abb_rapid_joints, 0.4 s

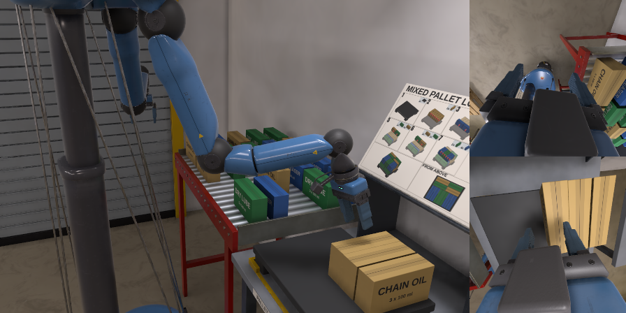R joints 34 15 91 -2 -87 -32, 501 -511 158, 24 -21 -95, -7 -98 20, 61. L joints 69 21 89 0 -109 1, 252 658 184, 0 0 -100, 94 -34 0, 94. Torso joints 819. Base. Camera -244 -1205 687, 44 83 -34, 88 -47 1
T_ROB_R: MoveAbsJ [34.2,14.5,90.9,-2.1,-86.7,-31.9], vmax, fine, tool0;
T_ROB_R: g_MoveTo 60.7;
T_ROB_L: MoveAbsJ [68.8,20.7,88.8,-0.1,-109.4,1.3], vmax, fine, tool0;
T_ROB_L: g_MoveTo 94.0;
Set_torso [819.0];
Set_base [0.0,0.0,0.0];

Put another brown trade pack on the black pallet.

T_ROB_R: MoveAbsJ [28.9,8.6,100.3,1.7,-91.5,-37.6], vmax, fine, tool0;
T_ROB_R: g_MoveTo 75.7;
Set_base [-0.1,0.1,0.0];
